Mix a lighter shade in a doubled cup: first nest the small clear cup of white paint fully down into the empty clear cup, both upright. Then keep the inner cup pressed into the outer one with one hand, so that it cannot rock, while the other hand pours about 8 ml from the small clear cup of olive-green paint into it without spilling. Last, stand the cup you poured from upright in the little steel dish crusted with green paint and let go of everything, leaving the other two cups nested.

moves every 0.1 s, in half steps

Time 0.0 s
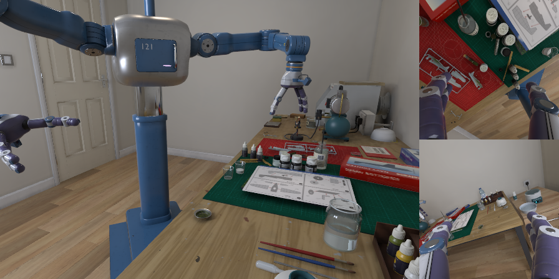C515 R415536374595514473470537412126t500425646i512574647m488574647e348455431 L576537488498600509408501462126t500575645i512426647m488426647e568462566

R497496505 L497494528502500501500
R490498502 L499484520
L487502522501502503500
L479510512493508505500
L474518503487512507500
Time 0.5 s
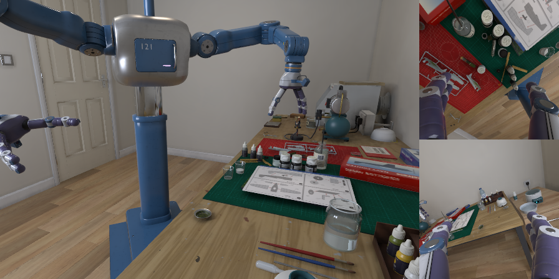C515 R415536373595515473469538413126t500425646i512574647m488574647e348455431 L575537485497600506407500464126t500575645i512426647m488426647e567454563

L462526495482518509500
L452530485479520512500
L441534475474524512500
L430538470470524512500
R494496504 L422542468467526512500
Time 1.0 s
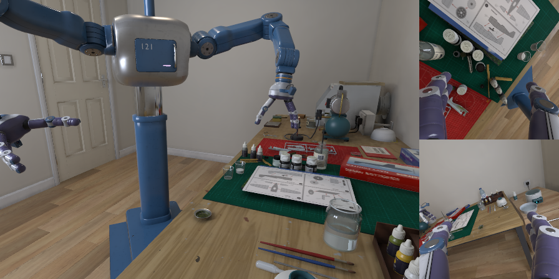C515 R415536373595515473469537413126t500425646i512574647m488574647e348455431 L560547473487598485402485486126t500575645i512426647m488426647e567448556

L420542469463526511500
L419540470461526507500
L416538476461522507500
L417532487462516508500
L426528496463512506500
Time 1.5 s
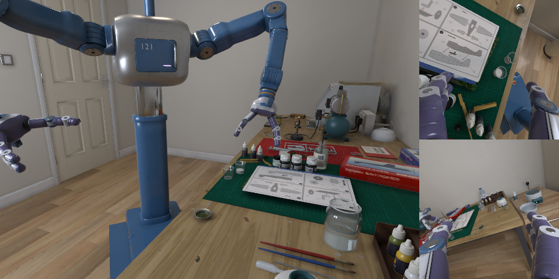C515 R415536373595515473469537413126t500425646i512574647m488574647e348455431 L541558460475588459403477511126t500575645i512426647m488426647e567443539

L434522498460506500500
L446524504463500488500
L455520513471496481500
L465516516476498481500
L473512513479500485500
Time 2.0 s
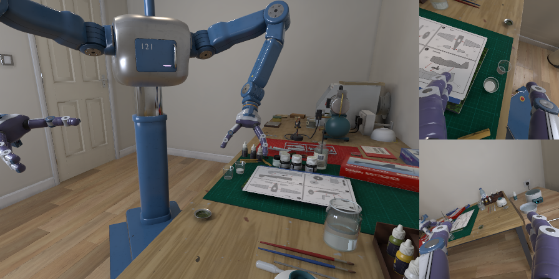C515 R415536373595515473469537413126t500425646i512574647m488574647e348455431 L530566457483577438402491517126t500575645i512426647m488426647e565447522

L482512513484500487500
L489508513487498489500
L494506513491498491500
L496502512
L500500509496500498500
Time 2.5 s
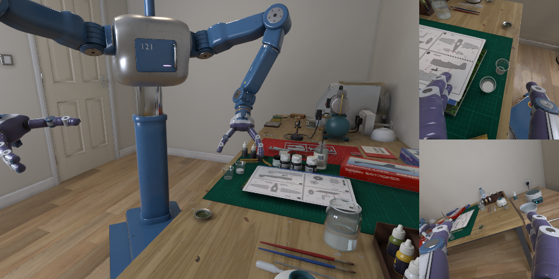C515 R415536373595515473469537412126t500425646i512574647m488574647e348455431 L527568458488572432401499516126t500575645i512426647m488426647e563451513

L501498507498500499500
hold
hold
hold
hold
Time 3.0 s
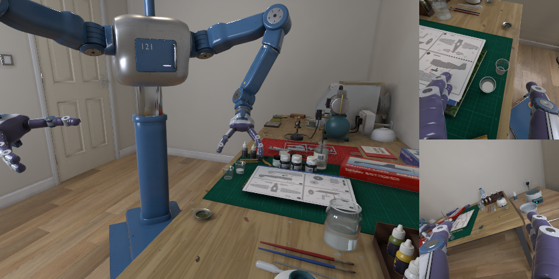C515 R415536373595515473469537412126t500425646i512574647m488574647e348455431 L527568458489572432401500516126t500575645i512426647m488426647e563451512

L503494508
L504494511
hold
hold
hold
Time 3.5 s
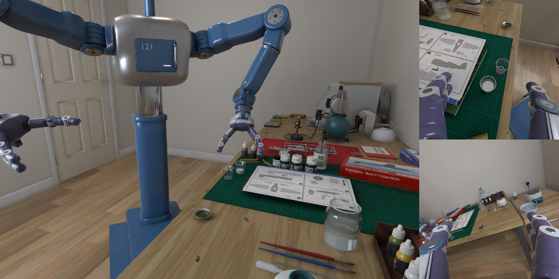C515 R415536374595515473469537412126t500425646i512574647m488574647e348455431 L527568459489572432401500516126t500575645i512426647m488426647e564451514

L502498505t500497500i500504500m500504500
L502502505t500497501i500502501m500502501
L502508505t500493503i500505502m500505502
L501514503t500491500i500509500m500509500
L500520500t500491499i500510499m500510499
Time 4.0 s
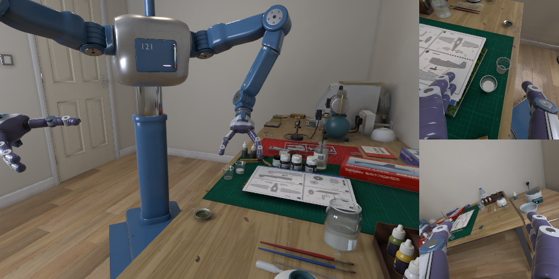C515 R415536374595515473469537412126t500425646i512574647m488574647e348455431 L528570458489572432401500516119t500568648i512432648m488432648e562452510

L499524497t500493498i500508499m500508499
L500532496t500494499i500509499m500509499
L500534496t500494499i500511499m500511499
L500530496t500494500i500511500m500511500
L499524497t500493500i500512500m500512500
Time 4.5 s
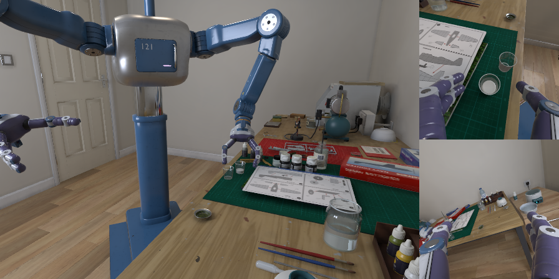C515 R415536373595515473469537413126t500425646i512574647m488574647e348455431 L527579456488572432401499516089t500556646i512450647m488450647e556458498

L497514501t500493500i500512500m500512500
L498506504t500492500i500512500m500512500
Lt500492500i500512500m500512500
Lt500491500i500511500m500511500
Lt500491500i500509500m500509500
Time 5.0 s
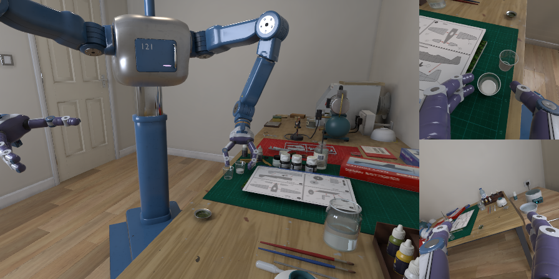C515 R415536373595515473469537412126t500425646i512574647m488574647e348455431 L527580455489572432401500516060t500544646i512467647m488467647e554460495

Lt500491500i500505500m500505500
Lt500489500i500505500m500505500
Lt500488500i500504500m500504500
Lt500498500i500502500m500502500
Lt500495499i500506499m500506499
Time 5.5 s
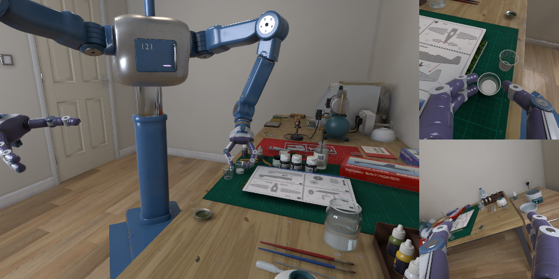C515 R415536373595515473469537412126t500425646i512574647m488574647e348455431 L527580455489572432401500516042t500532646i512473647m488473647e554460495

Li500502500m500502500
Lt500492498i500504499m500504499
Lt500496500i500503500m500503500
Lt500496500
Lt500497501
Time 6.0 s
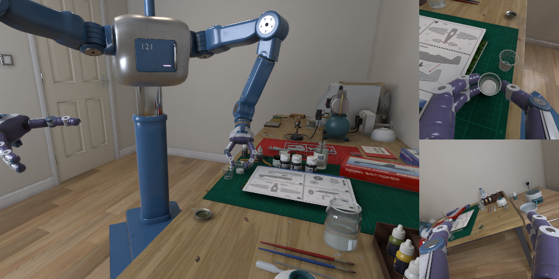C515 R415536373595515473469537412126t500425646i512574647m488574647e348455431 L527580455489572432401500516031t500526645i512477646m488478646e554460495

Lt500498500
Lt500494499i500505499m500504499
Lt500490496i500509497m500508497
hold
Lt500489497i500510497m500509498
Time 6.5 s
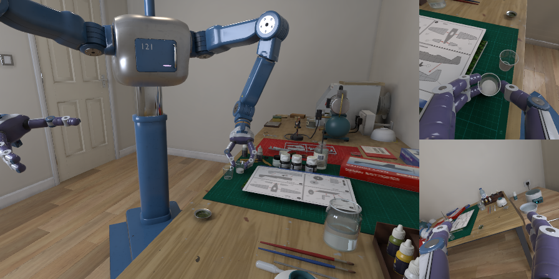C515 R415536373595515473469537412126t500425646i512574647m488574647e348455431 L527580455489572432401500516027t500523644i512479646m488480645e554460495

L500498504
L500494504i500509498
L500486504
L500472504
L500460504
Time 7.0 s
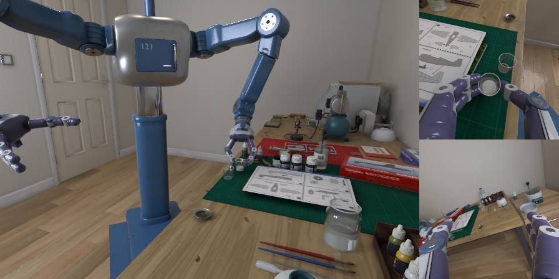C515 R415536373595515473469537412126t500425646i512574647m488574647e348455431 L527577455489572432401500516026t500523645i512479646m488480646e555458497

L499452506
L501450507t500490497i500508498m500509498
L501458507
L502470505t500492498i500506499m500508498
L502484505t500493498i500505499m500506498
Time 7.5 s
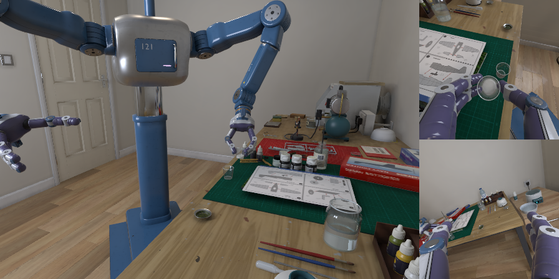C515 R415536374595515473469537412126t500425646i512574647m488574647e348455431 L527567455489572432401500516024t500522645i512481646m488480646e560449508

Lt500494498i500504499
Lt500495499i500503499m500505499
Lt500496499m500504499
Li500502499
Lt500496499
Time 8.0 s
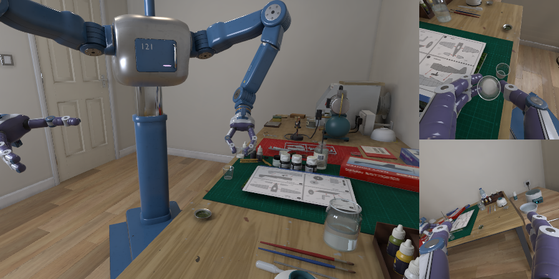C515 R415536373595515473469537412126t500425646i512574647m488574647e348455431 L527567455489572432401500516025t500523645i512481646m488480647e560449509

hold
hold
Li500502500
hold
hold
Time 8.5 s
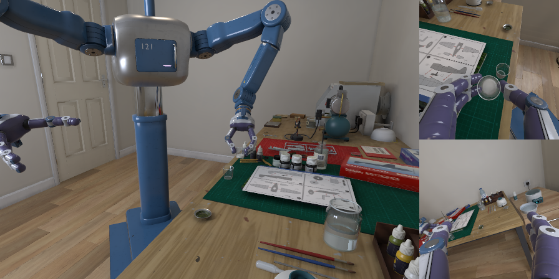C515 R415536373595515473469537412126t500425646i512574647m488574647e348455431 L527567455489572432401500516026t500523645i512480647m488480647e560449509

hold
hold
Lt500497499m500503499
hold
hold
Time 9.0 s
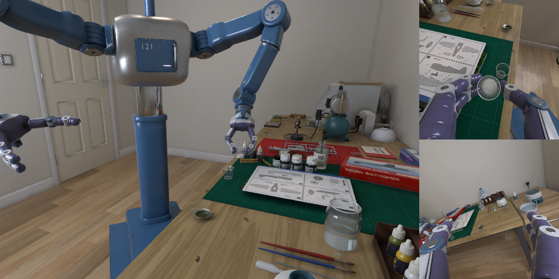C515 R415536373595515473469537412126t500425646i512574647m488574647e348455431 L527567455489572432401500516026t500523645i512480647m488479647e560449509

Lm500504499
Lt500496499
L496498503503500499500
L493498496505500498500
L487498487510500498500
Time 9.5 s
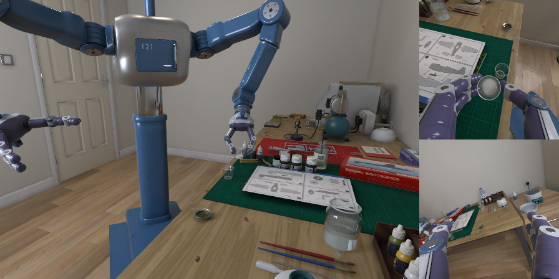C515 R415536374595515473469537412126t500425646i512574647m488574647e348455431 L526567454489574434401500516026t500523645i512481647m488480647e558448505

L478498478513500496500
L469498469520500496500
L462498463522500496500
L465498462522500496500
L467498468521500495500
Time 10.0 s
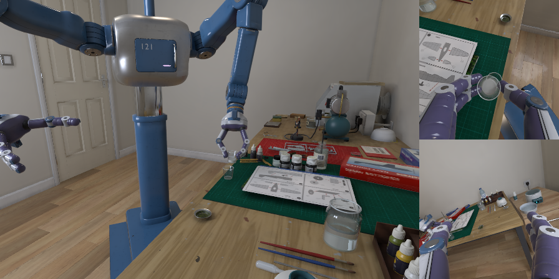C515 R415536373595515473469537413126t500425646i512574647m488574647e348455431 L518568445492585448401501516026t500523645i512481647m488480647e531437482

L476500477515500496500
L483500485510502498500
L489500495
L496500500
L498500504500500500500
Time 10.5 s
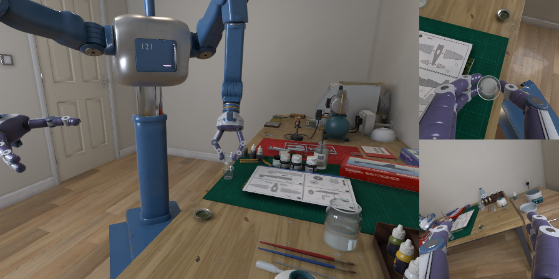C515 R415536373595515473469537412126t500425646i512574647m488574647e348455431 L516568442493588454401501516026t500523645i512481647m488480647e516434475

hold
hold
hold
hold
L497500505
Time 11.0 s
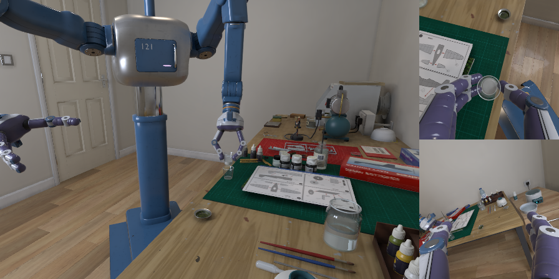C515 R415536373595515473469537412126t500425646i512574647m488574647e348455431 L516568442494588454401502516026t500523645i512481647m488480647e516434475

L496500504
hold
hold
hold
L496504504
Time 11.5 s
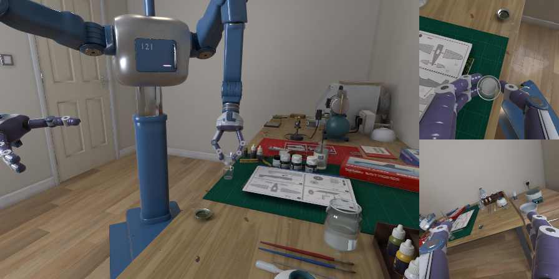C515 R415536373595515473469537412126t500425646i512574647m488574647e348455431 L515568442494588454401502516026t500523645i512481647m488480647e515434475

L496508504
L496512503
L498516504
L498518504
L498516504t500494498i500503499m500505499
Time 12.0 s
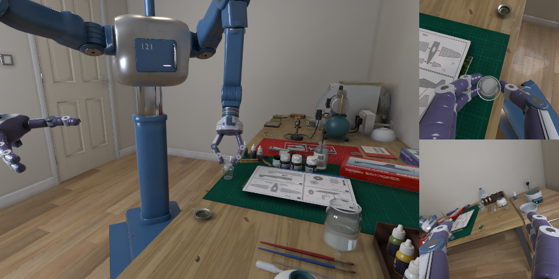C515 R415536373595515473469537412126t500425646i512574647m488574647e348455431 L515572442494588454401501516026t500523645i512481647m488479647e516438474

L498514504t500493498i500504499m500506499
L498512504
L497508505
L497506505
Lt500495498i500503499m500505498
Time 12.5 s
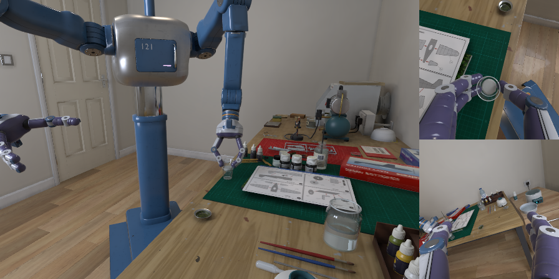C515 R415536374595515473469537412126t500425646i512574647m488574647e348455431 L515574442494588454401502516024t500522645i512481646m488480647e517441473

Lt500496499m500504499
L498502504i500502499
Lt500495498i500503499m500506498
Lt500494498
Li500504499m500507498
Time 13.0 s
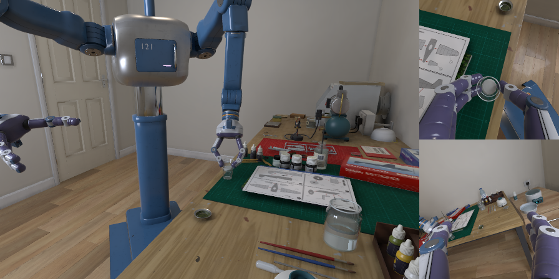C515 R415536373595515473469537412126t500425646i512574647m488574647e348455431 L515574442494588454401502516024t500522645i512481646m488480646e517441473

Lt500492498i500505499m500508498
Lt500491498i500506499
hold
Lt500492498
Lt500495499i500504499m500505499
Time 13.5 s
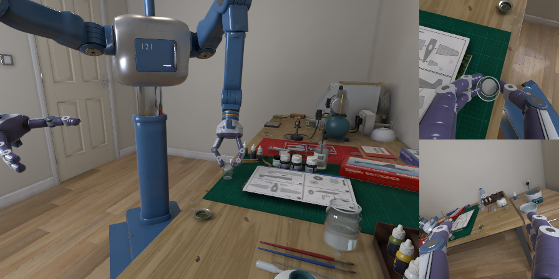C515 R415536373595515473469537412126t500425646i512574647m488574647e348455431 L515574442494588454401502516024t500521645i512481647m488480646e517441473

Lt500498500i500501500m500502500
Lt500501500i500499500m500499500
L498500504m500499500
L496498503
Lt500501500i500498500m500498500
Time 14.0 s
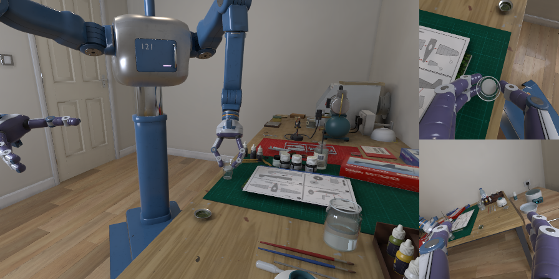C515 R415536373595515473469537412126t500425646i512574647m488574647e348455431 L515574442494588454401502516027t500523645i512480647m488478647e517441473

Lt500503500i500496500m500497500
hold
Lt500501500i500496500
hold
Lt500505500i500494500m500495500
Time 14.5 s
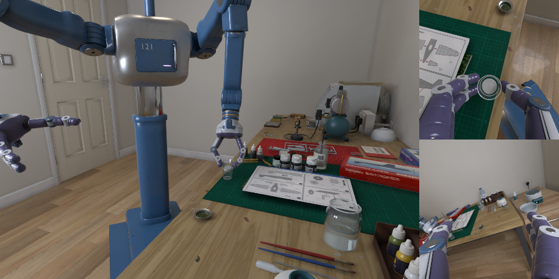C515 R415536373595515473469537412126t500425646i512574647m488574647e348455431 L515574442494588454401502516034t500526645i512475647m488475647e516441473

hold
hold
hold
L497498505t500504500i500496500m500495500
L497494505t500504500
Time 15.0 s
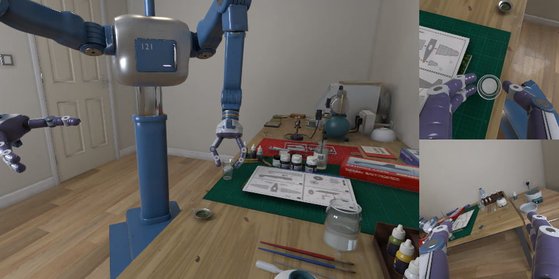C515 R415536373595515473469537412126t500425646i512574647m488574647e348455431 L515574442494588454401502516046t500532645i512469647m488469647e516441473

L498488508t500505500i500495500m500495500
L500480509t500504500m500496500
L504472511
L514462507497498501500
L526458506496496500500i500499500
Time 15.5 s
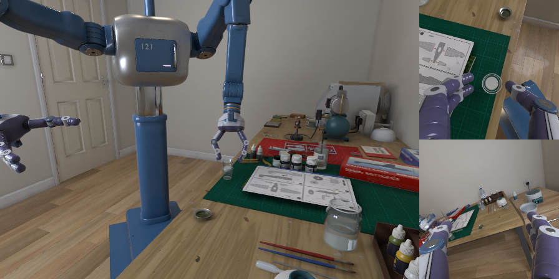C515 R415536373595515473469537412126t500425646i512574647m488574647e348455431 L518567443494588453401502515055t500536645i512465647m488464647e519435476

L547456501493494501500
L563458496490492502500
L584460488488488501500
L599464485487486500500
L608468480485484499500
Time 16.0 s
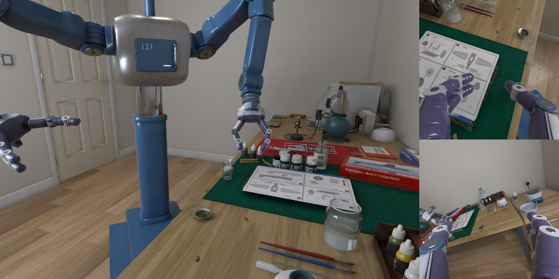C515 R415536373595515473469537412126t500425646i512574647m488574647e348455431 L537558439498583444400502506055t500537645i512465647m488464647e541430494

L611468480483484498500
L611468480483484498500
L609468479483482498500
L611466480483482498500
L607468482483484498500
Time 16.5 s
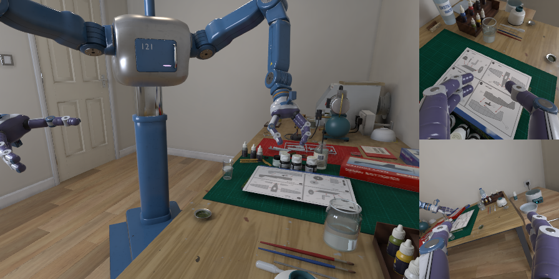C515 R415536373595515473469537412126t500425646i512574647m488574647e348455431 L566550431506574433400501492055t500537645i512465647m488464647e557435513

L607468482485484499500
L607468482485482499500
L607470487486482497500
L603476496484484496500
L600482510486486497500
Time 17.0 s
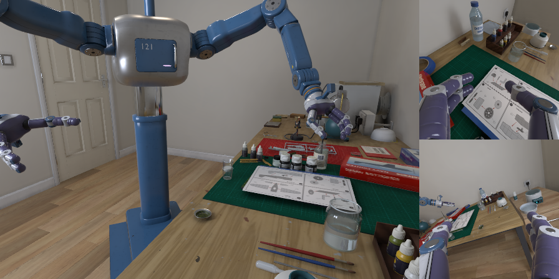C515 R415536373595515473469537412126t500425646i512574647m488574647e348455431 L594544425516564425402500479055t500537645i512465647m488464647e562441518

L601488526486486497500
L597496544488486496500
L597502560489488495500
L594506572489490495500
L595510579491490496500
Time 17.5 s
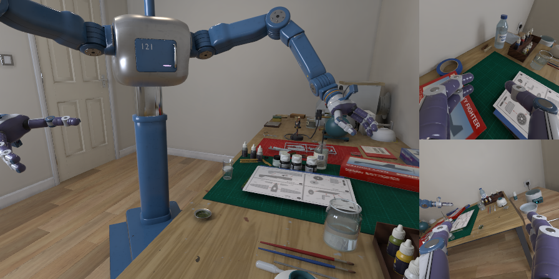C515 R415536373595515473469537412126t500425646i512574647m488574647e348455431 L620545436524555420404499470055t500537645i512465647m488464647e567451527

L588512582493490496500
L583514584493490496500
L570518584494488495500
L556524589496488496500
L539530591499488497500
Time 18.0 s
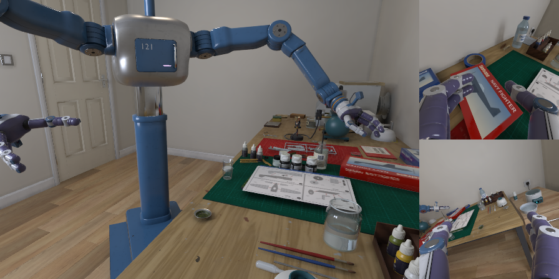C515 R415536373595515473469537412126t500425646i512574647m488574647e348455431 L639551455532550420407500463055t500537645i512465647m488464647e570461534

L525536593500486500500
L511540595502486501500
L502544595504486500500
L496544592504486500500
L495540587504488502500
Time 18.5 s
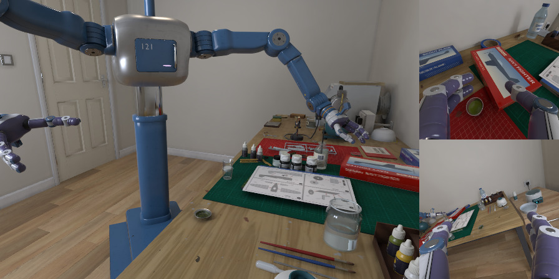C515 R415536373595515473469537412126t500425646i512574647m488574647e348455431 L641563477541552425412500452055t500537645i512465647m488464647e571468544

L496532574502490501500
L498524562502492501500
L497512541503494499500
L497504528503496499500
L498498517
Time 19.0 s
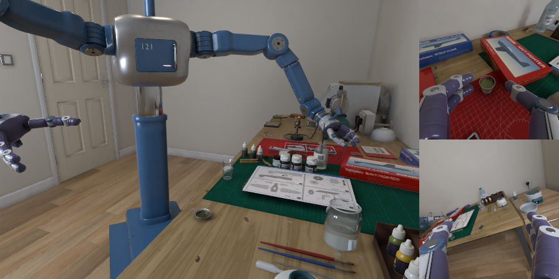C515 R415536373595515473469537412126t500425646i512574647m488574647e348455431 L641570488544553427415500448055t500537645i512465647m488464647e571471548

hold
hold
L497492505
hold
hold
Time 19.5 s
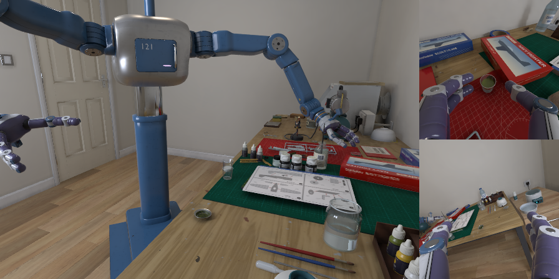C515 R415536373595515473469537412126t500425646i512574647m488574647e348455431 L641570488544553427415500448055t500537645i512465647m488464647e571471548

hold
L497490505
hold
hold
hold
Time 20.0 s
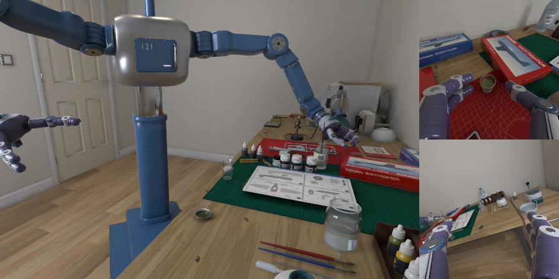C515 R415536373595515473469537412126t500425646i512574647m488574647e348455431 L641570488544553428415500448055t500537645i512465647m488464647e571471548

L501498503m500501500
L504506500500502500500i500501500
L508518493502506501500t500496499i500503499m500503499
L511528487502508501500t500496500i500504500m500504500
L508532484500508500500i500503500m500503500
